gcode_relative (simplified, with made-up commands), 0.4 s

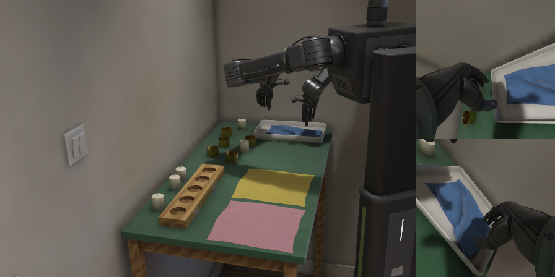R 472 19 82, 0 0 -100, 93 -37 0, 41, tips 13 13 104, 17 66 105, 4 66 105, -10 66 102, -23 68 92. L 582 152 142, 0 0 -100, -98 22 0, 42, tips 12 -12 104, 18 -67 105, 3 -67 105, -11 -67 102, -23 -69 92. Base. Camera -1275 995 749, 90 -27 -35, -30 -95 -5

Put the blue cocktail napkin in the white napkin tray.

T1 G91 G1 X17.2 Y-13.5 Z37.6 A0.0 B0.0 C10.7 S43.2
T2 G91 G1 X0.0 Y0.0 Z0.0 A0.0 B0.0 C0.0 S42.2
